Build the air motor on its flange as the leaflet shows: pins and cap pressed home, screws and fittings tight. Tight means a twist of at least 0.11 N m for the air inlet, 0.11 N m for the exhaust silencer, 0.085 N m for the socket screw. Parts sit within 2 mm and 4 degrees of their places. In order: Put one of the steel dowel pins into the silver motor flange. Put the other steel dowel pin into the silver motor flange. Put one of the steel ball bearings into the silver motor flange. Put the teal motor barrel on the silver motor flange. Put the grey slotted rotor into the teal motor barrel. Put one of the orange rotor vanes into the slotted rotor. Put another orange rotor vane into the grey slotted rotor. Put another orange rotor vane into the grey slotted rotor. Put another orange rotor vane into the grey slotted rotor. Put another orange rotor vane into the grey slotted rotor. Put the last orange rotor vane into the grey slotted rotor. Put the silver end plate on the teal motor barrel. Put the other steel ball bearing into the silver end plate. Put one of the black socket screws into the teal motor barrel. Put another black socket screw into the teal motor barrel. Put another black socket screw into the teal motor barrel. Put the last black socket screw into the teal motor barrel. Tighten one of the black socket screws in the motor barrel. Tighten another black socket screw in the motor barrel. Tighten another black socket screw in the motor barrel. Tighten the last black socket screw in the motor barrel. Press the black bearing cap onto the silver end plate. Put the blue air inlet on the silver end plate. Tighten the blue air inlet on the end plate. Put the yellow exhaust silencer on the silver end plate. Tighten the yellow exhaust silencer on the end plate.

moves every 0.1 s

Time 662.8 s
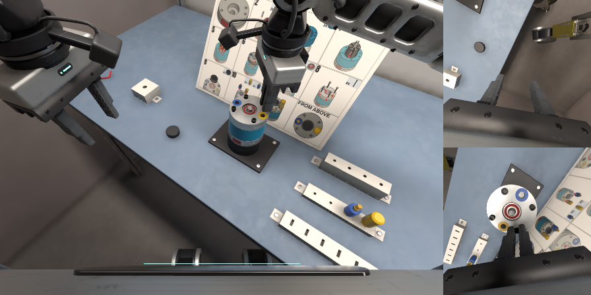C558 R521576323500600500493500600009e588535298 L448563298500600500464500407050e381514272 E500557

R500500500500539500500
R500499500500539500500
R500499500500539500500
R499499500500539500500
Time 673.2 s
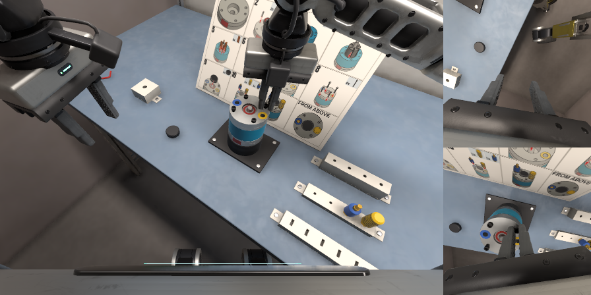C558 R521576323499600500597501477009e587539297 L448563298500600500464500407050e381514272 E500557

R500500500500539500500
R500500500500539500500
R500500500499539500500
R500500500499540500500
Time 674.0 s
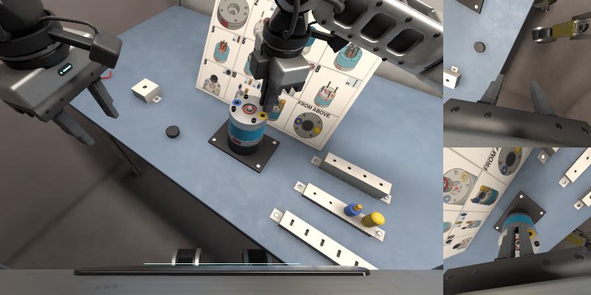C557 R525577327499600500523501403009e590542300 L451564303500600500463500407050e384514278 E500557

hold
hold
R500500500500500500507
hold
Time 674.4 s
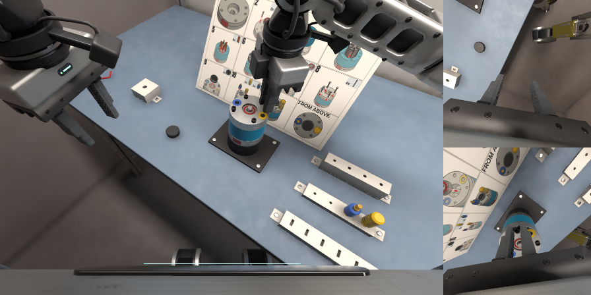C558 R522576323499600501522501403016e587541297 L448563298500600500464500407050e381514272 E500557

hold
hold
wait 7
R500500500500493500500
R500500500500481500500
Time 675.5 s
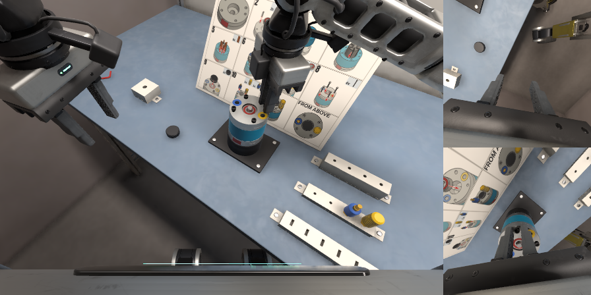C558 R522576323499600500531501405016e587541297 L448563298500600500464500407050e381514272 E500557

R500500500500472500500
R500500500500470500500
R500500500500470500500
R500500500500469500500
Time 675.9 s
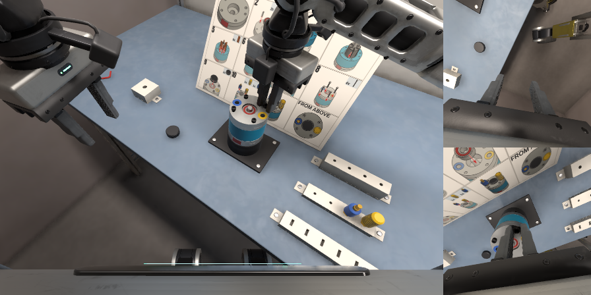C558 R522576323499600500570501428016e587540297 L448563298500600500464500407050e381514272 E500557

R500500500500469500500
R500500500501470500500
R500500500501470500500
R500500500500470500500
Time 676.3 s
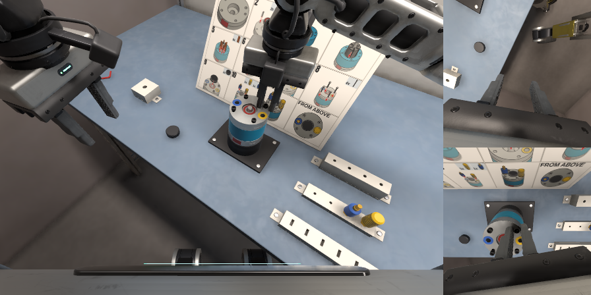C558 R522576323499600500594501467016e587539297 L448563298500600500464500407050e381514272 E500557

R499500500500470500500
R499500500500469500500
R500500500500469500500
R500500500500470500500
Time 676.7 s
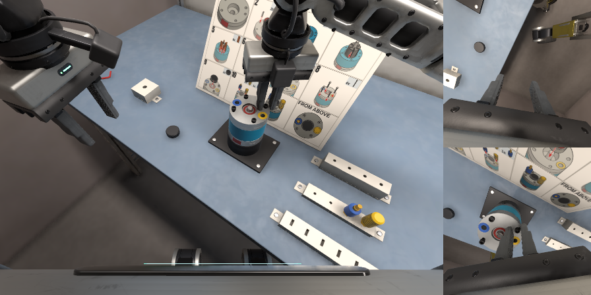C558 R521576323499600499599501513016e587538297 L448563298500600500464500407050e381514272 E500557

R500500500500470501500
R500500500500469501500
R501500500500469500500
R501500500500470500500
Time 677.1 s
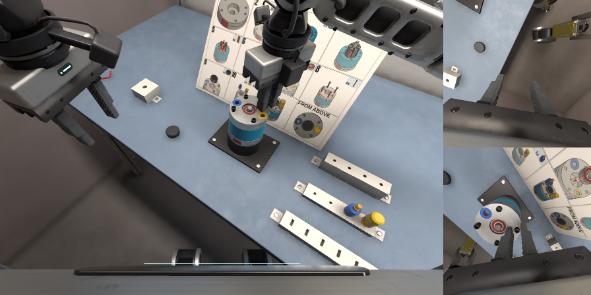C557 R525577327499600499583501555016e591538301 L451564303500600500463500407050e384514278 E500557

R500500500500470500500
R500500500501470500500
R499500500501470500500
R500500500500470500500
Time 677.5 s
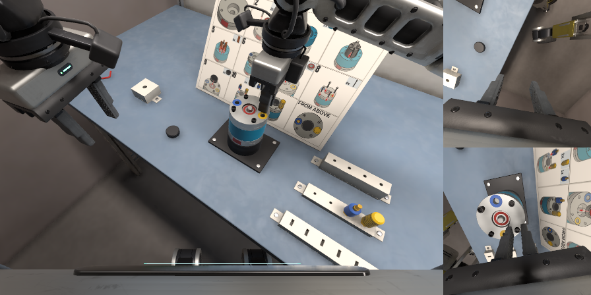C558 R521576322500600499549501587016e588536297 L448563298500600500464500407050e381514272 E500557

R500500500500469500500
R500500501500469500500
R500500500500470500500
R500500500500470500500
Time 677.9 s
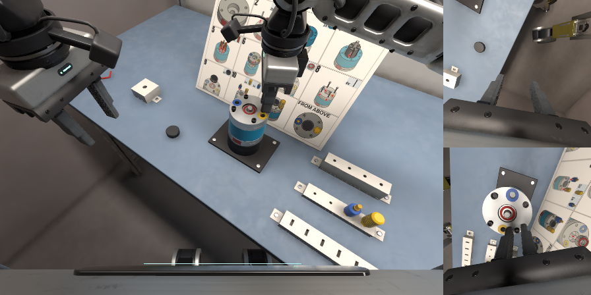C558 R521576323500600499505501600016e587536298 L448563298500600500464500407050e381514272 E500557

R500500500500469500500
R500500500500476500500
R500500499500489500500
hold
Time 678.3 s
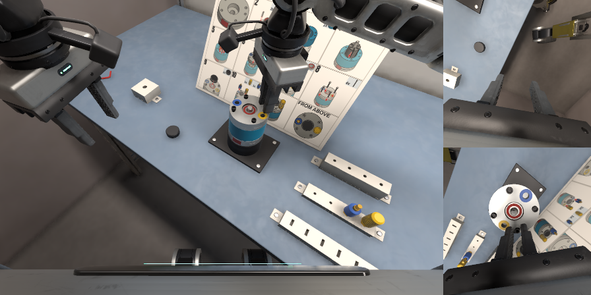C558 R521576322500600499477501597016e588535298 L448563298500600500464500407050e381514272 E500557

R501500500
hold
hold
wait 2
R500500500500500500496
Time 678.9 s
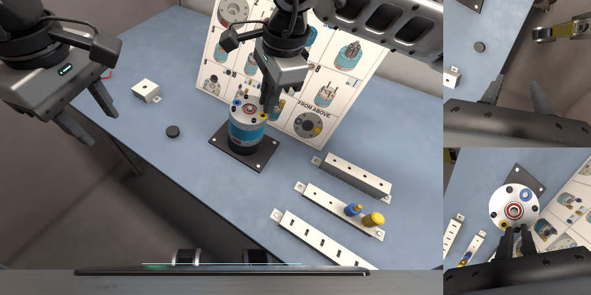C558 R522576322500600499477501597013e588535297 L448563298500600500464500407050e381514272 E500557

hold
R500500500500500500497
hold
R500500500500500500497
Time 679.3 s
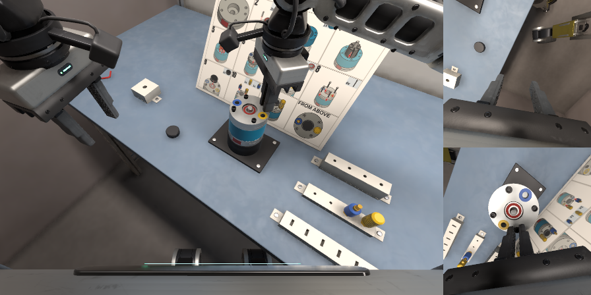C558 R522576323500600499477501597009e588535297 L448563298500600500464500407050e381514272 E500557

hold
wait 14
R500500500500509500500
R500500499500525500500
R500500499500536500500
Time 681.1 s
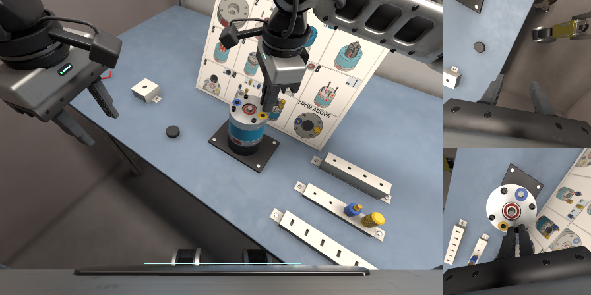C558 R522576323500600499495501600009e588535297 L448563298500600500464500407050e381514272 E500557

R500500499499539500500
R500500500499539500500
R500500500500539500500
R500500500500539500500
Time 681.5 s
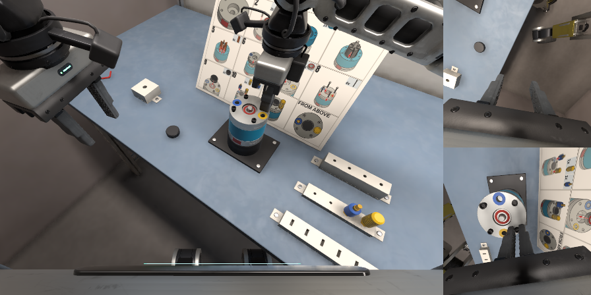C558 R522576322499600499551501586009e588536297 L448563298500600500464500407050e381514272 E500557

R500500500500540500500
R499500500500540500500
R499500500500533500506
R500500500500523500500
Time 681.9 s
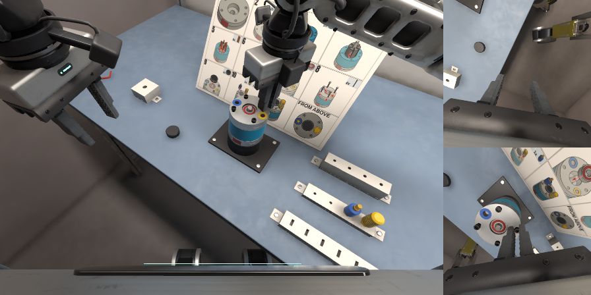C558 R521576322499600499589501545009e587537297 L448563298500600500464500407050e381514272 E500557

R500500499500516500500
R500500499499513500500
R500500500499512500500
R500500500500513500500
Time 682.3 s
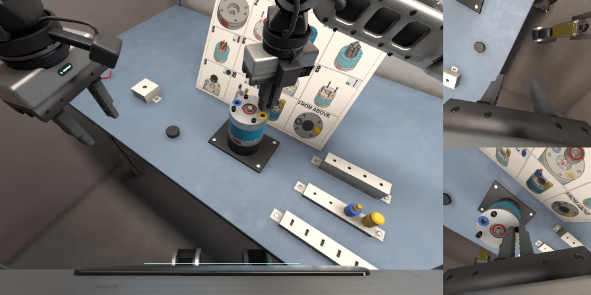C558 R522576322499600499597501525009e587538297 L448563298500600500464500407050e381514272 E500557

R500500500500513500500
R500500500500513500500
R500500500500513500500
R500500500500519500500
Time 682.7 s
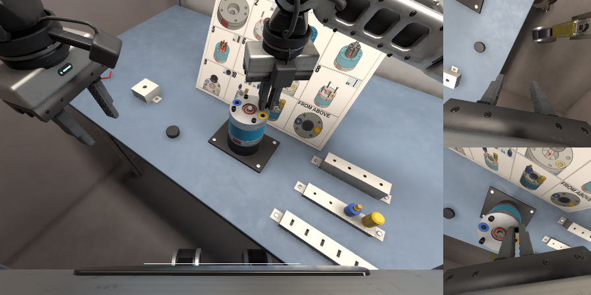C558 R521576322499600499600501505009e587538297 L448563298500600500464500407050e381514272 E500557

R500500500500529500500
R500500500500536500500
R500500500500539500500
R500500500499540500500
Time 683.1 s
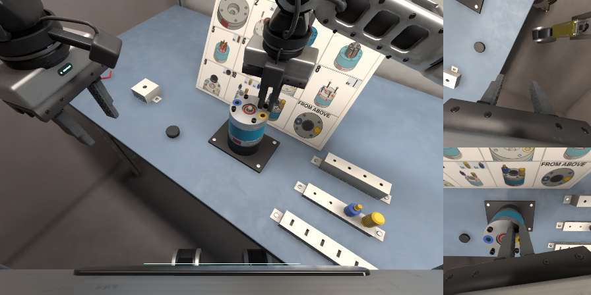C558 R521576322498600500590502455010e587539297 L448563298500600500464500407050e381514272 E500557

R500500500499540500500
R500500500500539499500
R500500500500539499500
R500500500500540500500
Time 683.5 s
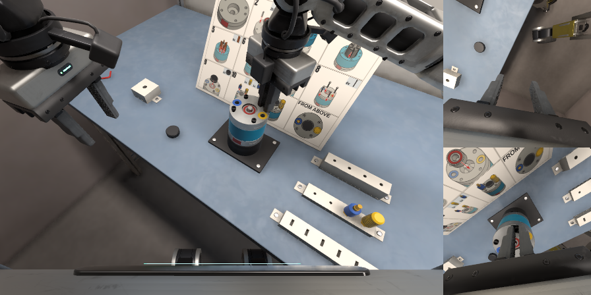C558 R521576322499600501549501413009e586541297 L448563298500600500464500407050e381514272 E500557

R500500500500531500500
R500500500500514500500
hold
hold
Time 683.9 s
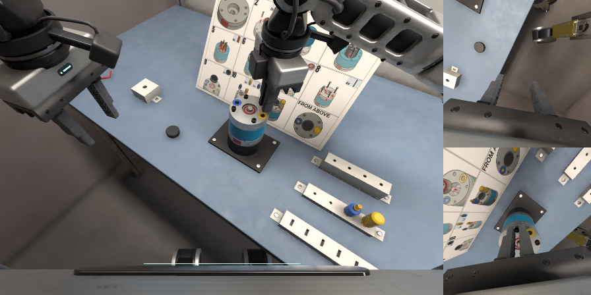C558 R521576322499600501523501403009e586541297 L448563298500600500464500407050e381514272 E500557

R500500500500500500515
R500500500500500500507
hold
hold
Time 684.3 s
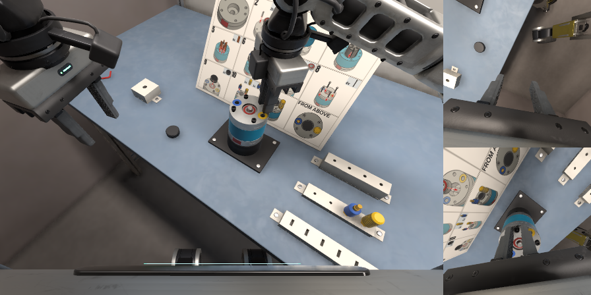C558 R521576322499600501523501403016e586541297 L448563298500600500464500407050e381514272 E500557

hold
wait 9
R500500500500493500500
R500500500500481500500
R501500500500472500500
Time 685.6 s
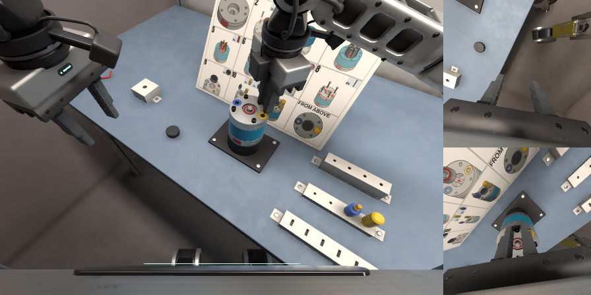C558 R521576322499600501541501409016e586541297 L448563298500600500464500407050e381514272 E500557

R501500500500470500500
R500500500500470500500
R500500500500469500500
R500500500500469500500
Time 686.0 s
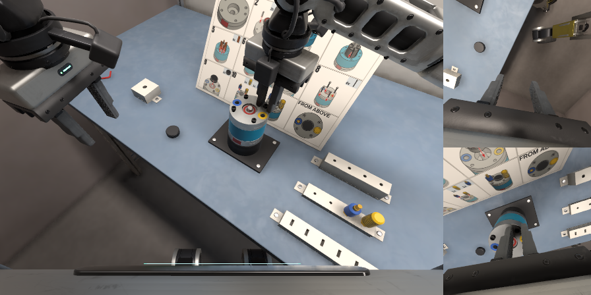C558 R521576322499600500578501437016e587540297 L448563298500600500464500407050e381514272 E500557

R500500500501470500500
R500500500501470500500
R500500500500470500500
R500500501500470500500
